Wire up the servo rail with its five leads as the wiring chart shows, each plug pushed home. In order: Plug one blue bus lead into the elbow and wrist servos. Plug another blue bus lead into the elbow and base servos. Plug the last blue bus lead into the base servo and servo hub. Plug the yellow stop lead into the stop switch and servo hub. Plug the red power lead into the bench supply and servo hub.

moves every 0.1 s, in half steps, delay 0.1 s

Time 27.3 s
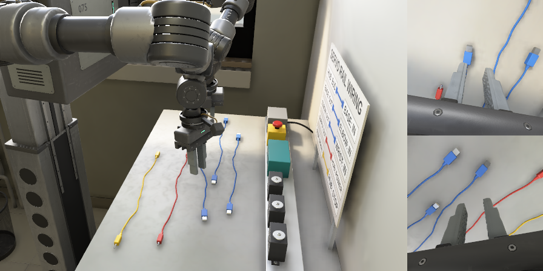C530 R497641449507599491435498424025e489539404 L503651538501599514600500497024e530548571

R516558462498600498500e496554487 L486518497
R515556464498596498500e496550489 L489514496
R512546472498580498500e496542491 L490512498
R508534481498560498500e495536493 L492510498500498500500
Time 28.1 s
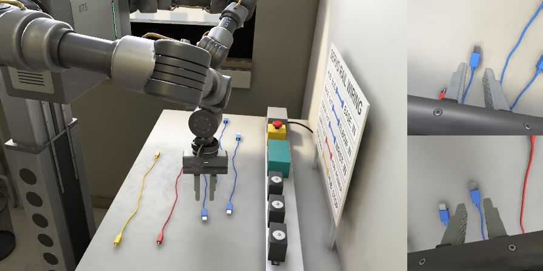C530 R501656440500599486400500500025e488555401 L500655537500599514600500499024e530553568

hold
R500528500 L500528502500498500500
R500558500 L500558502500496500500
R500576500 L499576504
R502564500 L502566502e491560513
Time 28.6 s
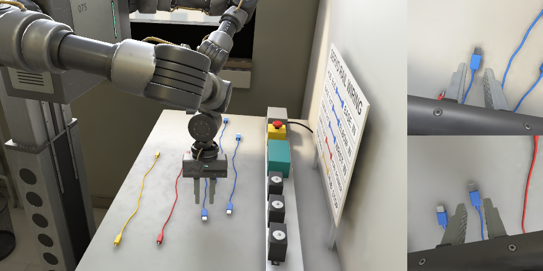C530 R501660440500599486400500499025e488558402 L500660538500599514600500500024e530558568

R500540500 L502540502e491542513
hold
L500500500498500500500
hold
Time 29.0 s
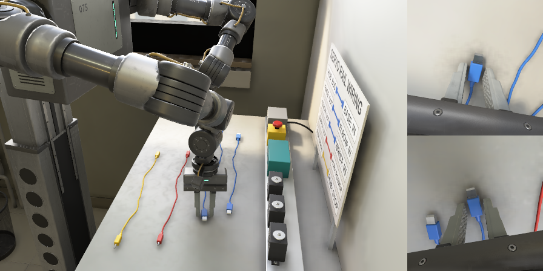C530 R501669440500599486400500499025e487565403 L500669538500599514600500501024e528566570

R500500500
L500500498
hold
R500500500500500500475 L498500500500500500475
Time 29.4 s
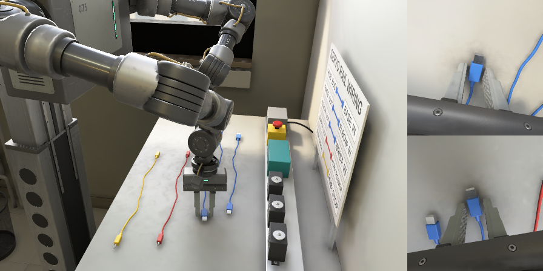C530 R501669440500599486400500499025e487565403 L500669538500599514600500501024e528566571

hold
hold
hold
hold
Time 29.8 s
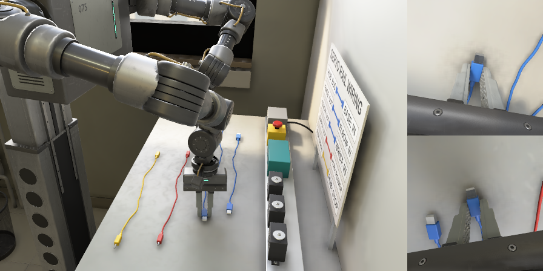C530 R501669440500599486400500499015e487565403 L500669538500599514600500501015e528566571

hold
R500496500 L500494500
R500476500 L500470500
R500450498 L503440495500502500500
R505420493498490498500 L509414473503516496500
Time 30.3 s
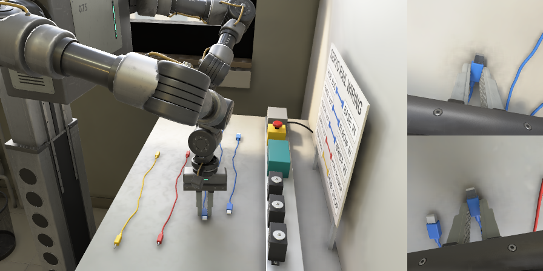C530 R501668440500599486400500499014e487564403 L500668538500599514600500501014e528565571

R511406484495478495500e504420489 L518402449505532493500
R522406470491460492500e503410486 L531410416510550490500e509406373
R531418457487448491500 L541424396513562488500e494396344
R534434450486440489500 L545438385513570486500
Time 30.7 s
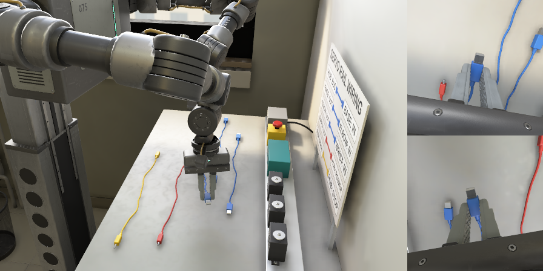C530 R503652438505599484401503486014e488550400 L503650530506599515598497483014e531550559

R534448450486440489500 L546446383513572486500e468422361
R534466450486440487500 L547462387511572486500e461438378
R536486450486438487500 L548480391511572484500e459458390
R536508444484438487500 L548500391511572484500
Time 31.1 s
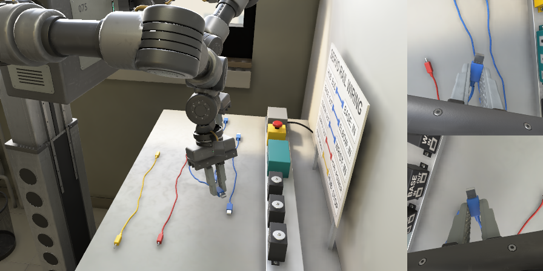C530 R510641428520596480415507448014e485539395 L512640508523596518579492440014e526535531

R536522444486438487500 L546518389511572486500
R535540446486438487500 L547540385511572486500e474546434
R536552454486438487500e457560428 L546556383509572485500e480574445
R534560464486442487500e456568436 L542564380509570485500e481592460
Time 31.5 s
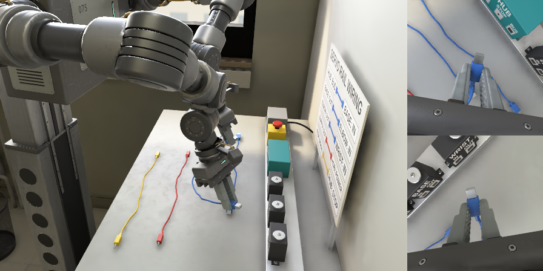C530 R517644418535592483443506418014e480542384 L522643487538592511542493409014e520536515

R532560472488446489500e453574440 L538568381509568485500e487606475
R526550483492458490500e458564455 L531558396507556487500e487600485
R520538492493468493500e469550469 L523546417504542491500e487586493
R512526500497480495500 L516530442501528494500e491554496
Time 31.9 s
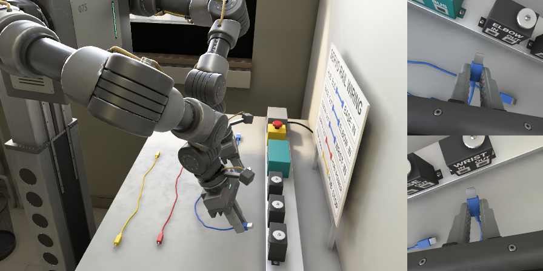C530 R523655412546588490475502403014e472555373 L529655464547588498499498400014e516554508

R509514506496488497500 L507520465501518496500e494534499
R503508507498494498500 L503510484e498518502
R501502504
hold
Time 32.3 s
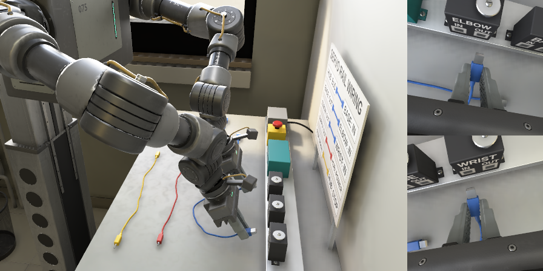C530 R525659412550587492485500401014e470559372 L531659456549587492485500401014e515562507

hold
hold
R502502500502500509500 L504502501500500508500
R504504501504500519500 L506504501502500519500
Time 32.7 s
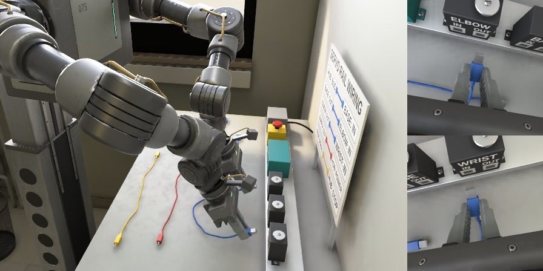C530 R525659412550586493486500401014e470559372 L531659456549587492485500401014e515563507

R508506500505500527500 L508506502505500527500
R508506502504500529500 L508506502504500529500
R506506501504500529500 L508506500504500529500
R504506499504500529500 L508506502504498529500
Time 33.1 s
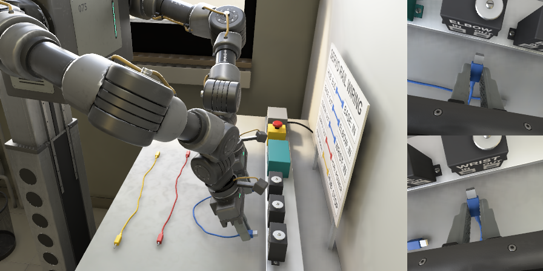C530 R526660412537593495486501401014e473557375 L532660456536593494485500401014e516562510

R504504499505500527500 L508506500505498527500
R506504499503500525500 L508504500504500523500
R508502500502500519500 L508504500503500517500
R508502500502500513500 L510502500502500513500
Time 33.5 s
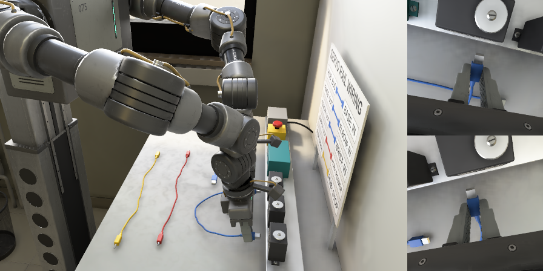C530 R527661412519598498486501401014e477556381 L534661456519598497486500401014e516563510

R511500498 L510500500
R511500498 L513500498
R513500498 L511500498
R513500498 L513500498
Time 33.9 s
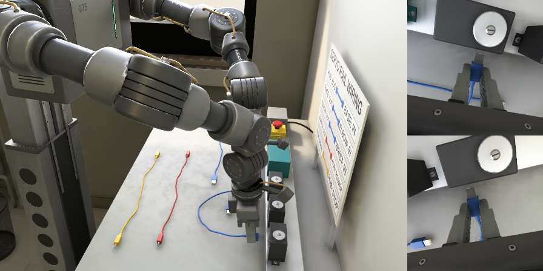C530 R529661412513599499486501401014e479556384 L536662456513599498485500401014e516563509

R513500498 L513500498
R515500499 L515500497
R517500497 L517500497
R523500496 L523498496
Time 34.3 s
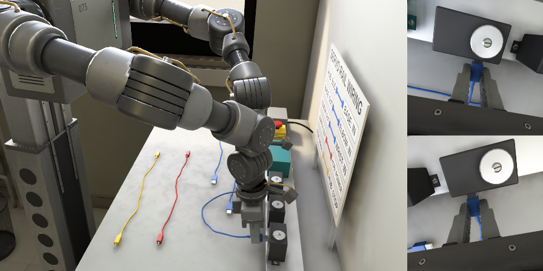C530 R532662411514599499486501401014e480557385 L539662455513599498485500401014e515564508

R531500496 L531500496
R538500495 L538500495
R534500494 L536500495
L527500497
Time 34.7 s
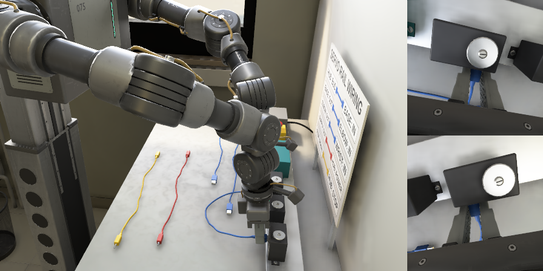C530 R535661411512599499486501401014e482558389 L541661455512599498485500401014e513565506

R513500496 L515500499
R504500499 L506500499
R498500500 L500500500
R496500501 L498500502
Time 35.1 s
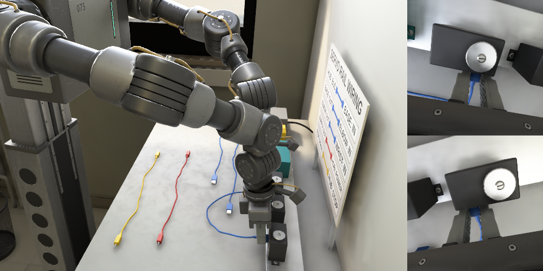C530 R535661411513599499486500401014e482558388 L542662455512599498485500401014e513565506

hold
hold
R496500499 L498500502
hold
hold
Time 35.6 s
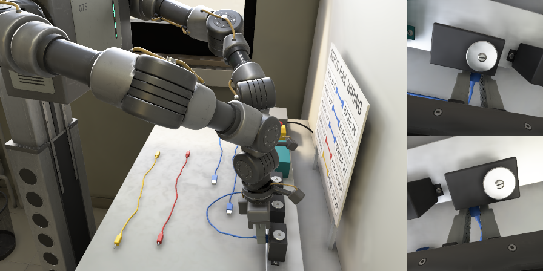C530 R535662411514599499486501401014e481557387 L542662455514599498485500401014e514564507

R496500499500500502510 L498500502500500500510
hold
hold
hold
R493486503 L493486505
